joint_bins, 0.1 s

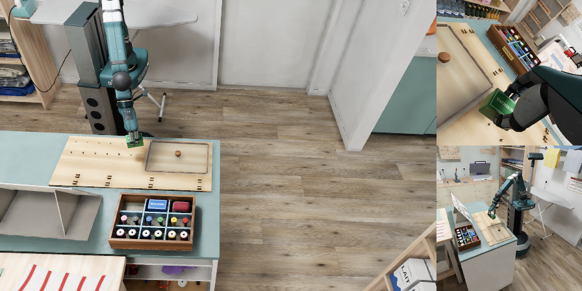R joints 69 20 107 19 0, 271 -519 124, -2 4 -100, 36 -93 -5, 37, tips 15 20 124, 21 72 125, 4 72 125. Torso joints 588. Base. Camera 675 -1442 1133, -4 68 -73, 99 12 6

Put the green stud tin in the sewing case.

128 128 128 128 128 61 128 128 128 128 128 128 128 128 128 128 136 128 125
